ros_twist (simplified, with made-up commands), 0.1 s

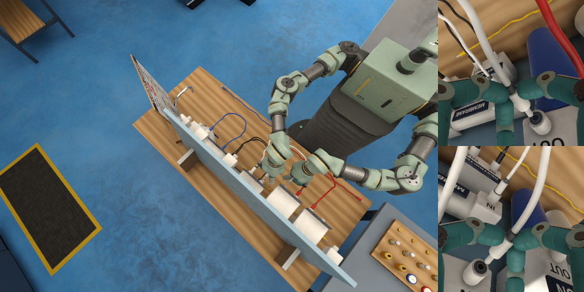R 654 -117 334, 8 10 -99, -11 99 9, 7, tips 0 -15 132, 6 7 132, -6 9 131. L 597 -35 305, 19 -10 -98, 1 99 -10, 8, tips 0 15 133, 8 -6 132, -4 -9 131. Base. Camera 919 -105 1301, -20 -26 -94, -69 72 -5

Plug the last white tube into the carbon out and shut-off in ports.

right_twist: {linear: {x: 0.000, y: 0.000, z: 0.000}, angular: {x: 0.00, y: 0.00, z: 0.00}}
right_gripper: {position: 0.000}
right_thumb: {thumb_x: 0.000, thumb_y: 0.000, thumb_z: 0.000}
right_index: {index_x: 0.000, index_y: 0.000, index_z: 0.000}
right_middle: {middle_x: 0.000, middle_y: 0.000, middle_z: 0.000}
left_twist: {linear: {x: 0.000, y: 0.000, z: 0.000}, angular: {x: 0.00, y: 0.00, z: 0.00}}
left_gripper: {position: 0.000}
left_thumb: {thumb_x: 0.000, thumb_y: 0.000, thumb_z: 0.000}
left_index: {index_x: 0.000, index_y: 0.000, index_z: 0.000}
left_middle: {middle_x: 0.000, middle_y: 0.000, middle_z: 0.000}
cmd_vel: {linear: {x: 0.000, y: 0.000}, angular: {z: 0.00}}
